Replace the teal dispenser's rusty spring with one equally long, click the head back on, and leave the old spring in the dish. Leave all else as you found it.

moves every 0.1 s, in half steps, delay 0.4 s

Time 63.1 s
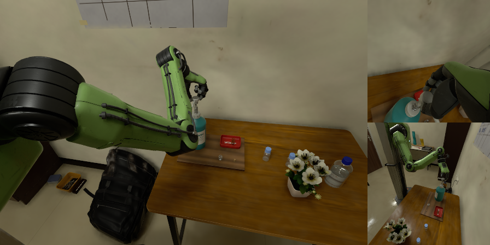C539 R506612423500600500591500541023t515527624i524565626m506566625r490543556e492598347

R498506499
R497506501
R499506502500498500500
R500506500
R500506500
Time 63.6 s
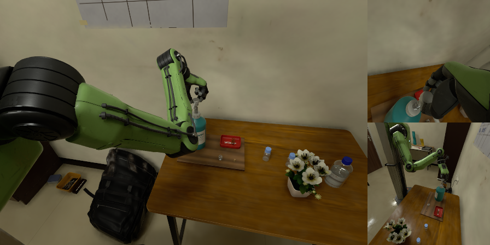C539 R506614423500600500591500541023t515527624i524565626m506566625r490543556e492599346

hold
hold
hold
R498502499
R498504499
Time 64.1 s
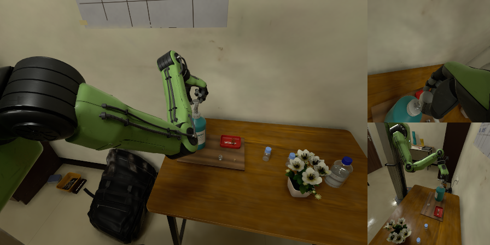C539 R506615423500600500591500542023t515527624i524565626m506566625r490543556e492600346

R500504500
R500504500
R500504500
R500504500
R500506500
R500508500500498500500
hold
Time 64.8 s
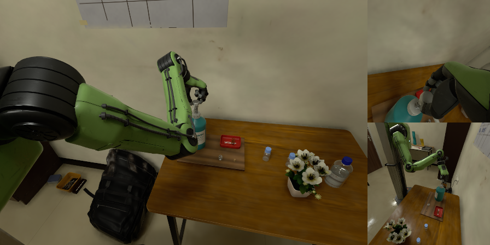C539 R506616423500600501591500542023t515527624i524565625m506566625r490543556e492600345

R500508500
hold
hold
R500510500
R500512500
